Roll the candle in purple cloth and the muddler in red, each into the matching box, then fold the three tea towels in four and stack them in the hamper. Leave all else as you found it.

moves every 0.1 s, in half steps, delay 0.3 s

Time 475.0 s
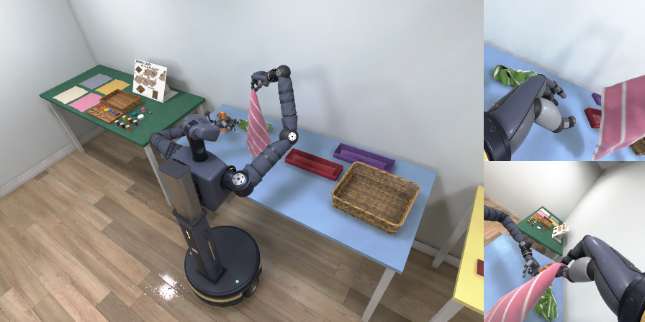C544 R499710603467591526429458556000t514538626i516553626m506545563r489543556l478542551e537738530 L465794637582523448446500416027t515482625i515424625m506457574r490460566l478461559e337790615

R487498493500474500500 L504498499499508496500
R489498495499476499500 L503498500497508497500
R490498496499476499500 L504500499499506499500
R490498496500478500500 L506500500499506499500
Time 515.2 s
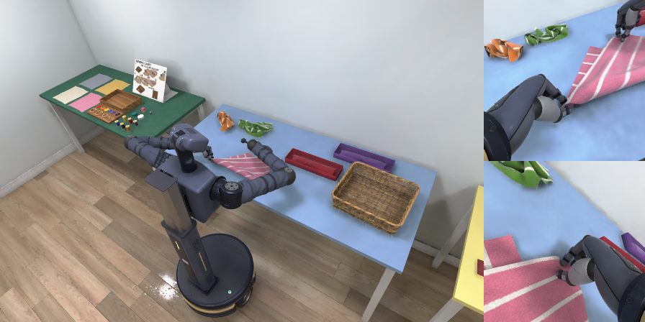C544 R506834596500600500569500572000t515535625i516557626m506543574r490540566l479539560e532786509 L420831601534591475440500420000t515460625i516447626m507455563r490457556l478458551e310772589

R500510497499500501500t500507500i500498500
Rt500505499i501495499
Rt501509497i502488497m500500499r500500499l500500499
Rt502513495i503483494m500500497r500500497l501500497
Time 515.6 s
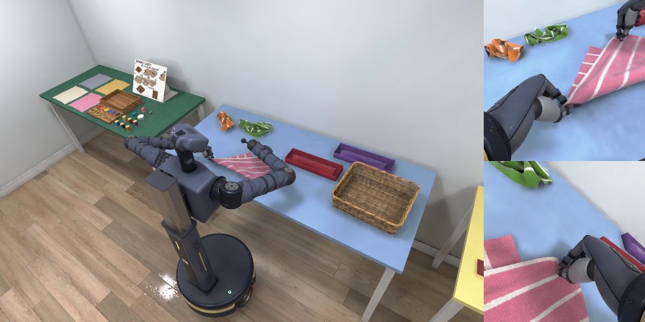C544 R507834596500600500569500572000t515539625i516554626m506543574r490540566l479539560e532786509 L420831601534591475440500420000t515460625i516447626m507455563r490457556l478458551e310772589

Rt501514495i502483494
R501510499m500500497r500500497l501501497
Rm500500497r500500497
Rm500500497l500500498
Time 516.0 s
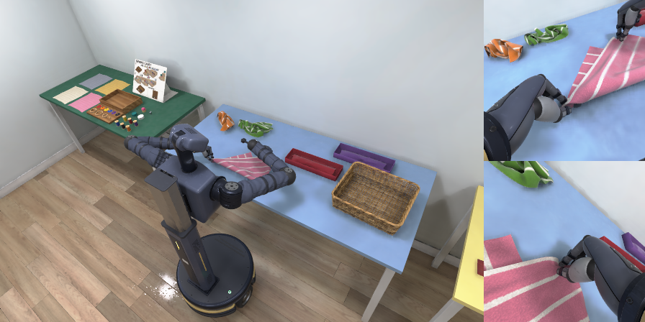C544 R506834596499600500569501572000t515539625i517554626m506544572r490540564l479540558e532786509 L420831601534591475440500420000t515460625i516447626m507455563r490457556l478458551e310772589

Rm500500497r500500497l500500498
R503508500m500500497l500500498
Rm500500497r500501497l500501498
Rm500500497r500501497l500501498
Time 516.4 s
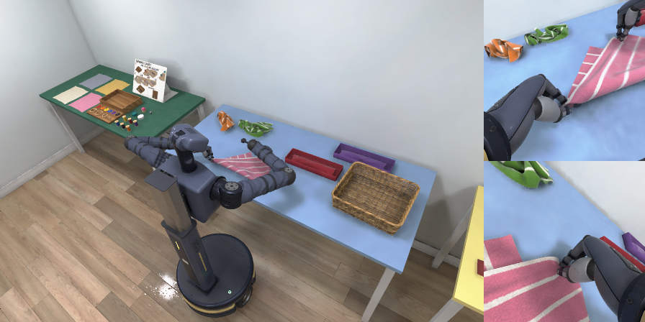C544 R506834596499600500569501572000t515539625i516554626m506544568r490540561l479540555e532786509 L420831601534591475440500420000t515460625i516447626m507455563r490457556l478458551e310772589

Rl500501498
Rm500501498r500501498
R501500501
R501496499m500501499r500502499
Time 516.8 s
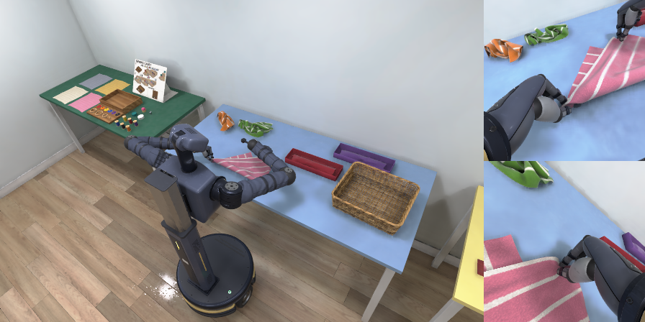C544 R506834596499600500569501572000t515539625i516554626m506544564r490541557l478541552e532786509 L420831601534591475440500420000t515460625i516447626m507455563r490457556l478458551e310772589

R503490497
R501480496
R501472496
R501472496
R500478497499498499500
